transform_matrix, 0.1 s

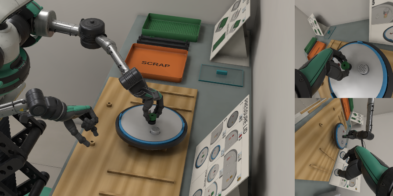R 460 -301 217, 63 -13 -76, 20 98 1, 24, tips 15 20 124, 15 74 126, 6 43 74, -10 40 66, -21 40 59. L 605 3 116, -1 1 -100, -56 -83 0, 26, tips 15 -27 124, 24 -68 126, 6 -68 126, -10 -40 66, -21 -39 59. Base. Camera 781 -1453 1149, -11 83 -55, 98 17 6
right matrix: -0.748 0.204 0.632 0.460 0.160 0.979 -0.127 -0.301 -0.644 0.006 -0.765 0.217; gripper: 0.024; thumb: 0.015 0.020 0.124; index: 0.015 0.074 0.126; middle: 0.006 0.043 0.074; ring: -0.010 0.040 0.066; little: -0.021 0.040 0.059
left matrix: 0.827 -0.562 -0.006 0.605 -0.562 -0.827 0.010 0.003 -0.011 -0.004 -1.000 0.116; gripper: 0.026; thumb: 0.015 -0.027 0.124; index: 0.024 -0.068 0.126; middle: 0.006 -0.068 0.126; ring: -0.010 -0.040 0.066; little: -0.021 -0.039 0.059
base: 0.000 0.000 0.000

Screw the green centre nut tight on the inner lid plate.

right matrix: -0.748 0.205 0.632 0.459 0.160 0.979 -0.128 -0.300 -0.644 0.005 -0.765 0.217; thumb: 0.015 0.019 0.124; middle: 0.007 0.044 0.074; ring: -0.010 0.040 0.065; little: -0.021 0.039 0.059
left matrix: 0.520 -0.854 -0.005 0.603 -0.854 -0.520 0.004 0.004 -0.006 0.002 -1.000 0.116; gripper: 0.009; thumb: 0.016 -0.042 0.121; index: 0.023 -0.058 0.124; middle: 0.006 -0.059 0.123; ring: -0.010 -0.040 0.063; little: -0.020 -0.039 0.056
